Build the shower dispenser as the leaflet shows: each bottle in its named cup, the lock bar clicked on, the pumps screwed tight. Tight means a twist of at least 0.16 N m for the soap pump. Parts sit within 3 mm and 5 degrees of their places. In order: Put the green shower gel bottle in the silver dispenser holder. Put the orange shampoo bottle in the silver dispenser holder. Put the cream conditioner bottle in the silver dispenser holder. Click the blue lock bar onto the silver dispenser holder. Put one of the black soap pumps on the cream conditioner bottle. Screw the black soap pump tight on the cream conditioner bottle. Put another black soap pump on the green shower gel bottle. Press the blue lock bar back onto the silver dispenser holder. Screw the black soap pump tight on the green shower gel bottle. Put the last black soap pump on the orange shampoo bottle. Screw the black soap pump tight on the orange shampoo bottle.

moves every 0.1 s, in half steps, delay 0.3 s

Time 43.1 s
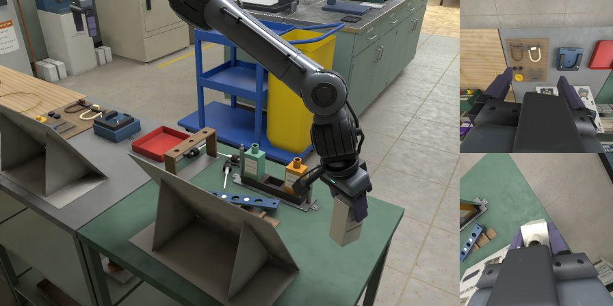C532 R566638416532593517552498415046e489538446 L362610646502600499567498426094e293520650

R484490499e464508472
R488490500500504500500e462512468
R487494504
R486494501500504500500
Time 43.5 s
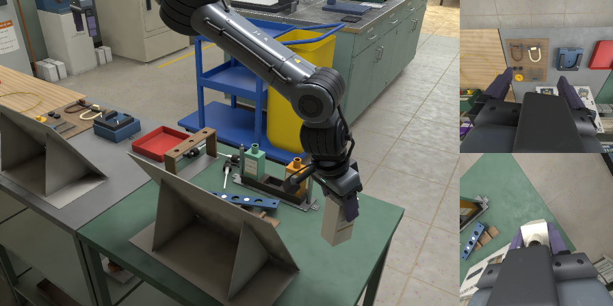C532 R562637416531594517550499413046e483540440 L362610646502600499567498426094e293520650

R488494500500506500500
R489496504
R487496504500504500500e471512487
R485496505e472516491
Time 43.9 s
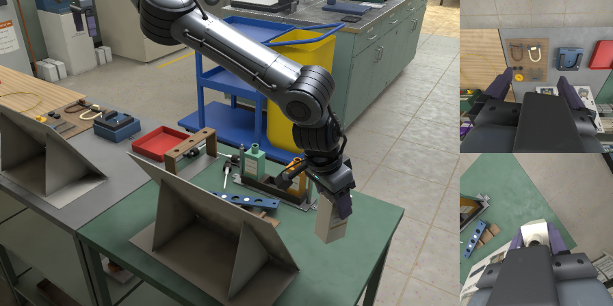C532 R559636417531594515547499412046e474541434 L362610646502600499567498426094e293520650

R485498505500504502500e474512492
R486496502500506502500e476510492
R471498519500514502500e446532491
R449502542501528504500e407562500
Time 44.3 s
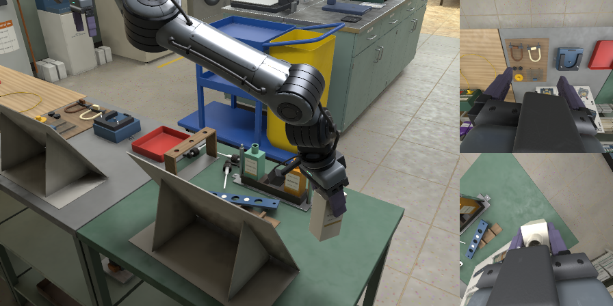C532 R555635418531594514545499411046e468544432 L362609646502600499567498426094e293520650

R431506557499538504500
R432510573498546502500
R437516589498550502500
R443522600500552502500
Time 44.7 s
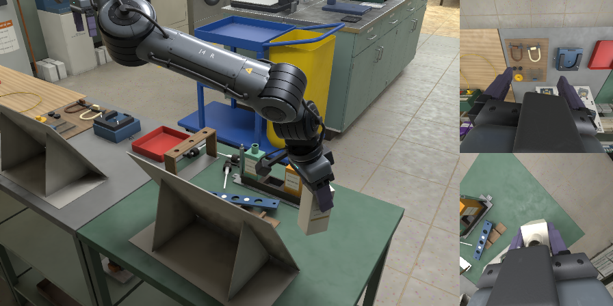C532 R547635424531595509530500405046e451555432 L362610646502600499567498426094e293520650

R455522600500552500500
R463524602500552498500
R470526607499552496500
R479530609497550494500
